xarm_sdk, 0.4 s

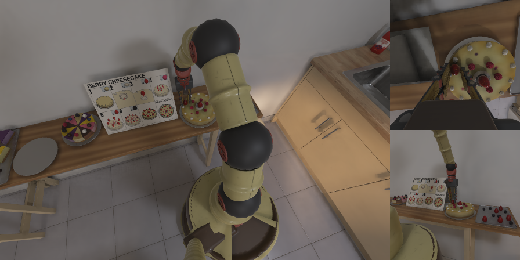R 625 -112 80, 0 0 -100, -32 -95 0, 29. Base. Camera 37 157 865, 43 -24 -87, -49 -87 0
arm.set_servo_cartesian([624.8, -112.4, 79.7, 179.9, -0.1, -18.6])
arm.set_gripper_position(184)
base.move(0.0, 0.0, 0.0)

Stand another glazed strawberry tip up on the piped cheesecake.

arm.set_servo_cartesian([624.5, -111.9, 79.7, 179.8, -0.2, -18.6])
arm.set_gripper_position(280)
base.move(-0.1, -0.2, 0.0)
